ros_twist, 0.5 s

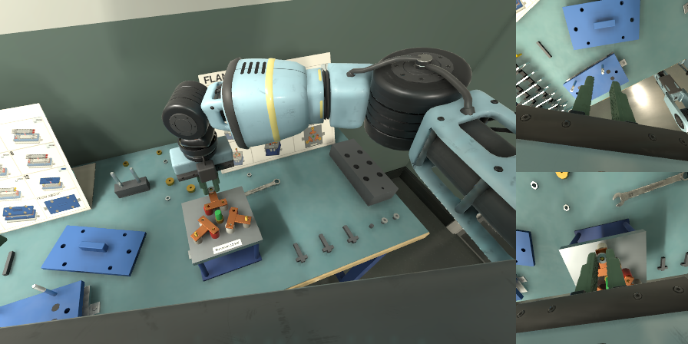R 454 58 170, 1 -1 -100, 23 -97 1, 14. L 339 398 251, 0 0 -100, -53 -85 0, 25. Base. Head -7 50. Camera 121 -9 613, 63 -8 -77, -12 -99 0

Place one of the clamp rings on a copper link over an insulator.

right_twist: {linear: {x: 0.001, y: 0.000, z: -0.021}, angular: {x: 0.00, y: 0.00, z: 0.00}}
right_gripper: {position: 0.000}
left_twist: {linear: {x: 0.000, y: 0.000, z: 0.000}, angular: {x: 0.00, y: 0.00, z: 0.00}}
left_gripper: {position: 0.025}
cmd_vel: {linear: {x: 0.000, y: 0.000}, angular: {z: 0.000}}
head: {pan: 0.00, tilt: 0.00}
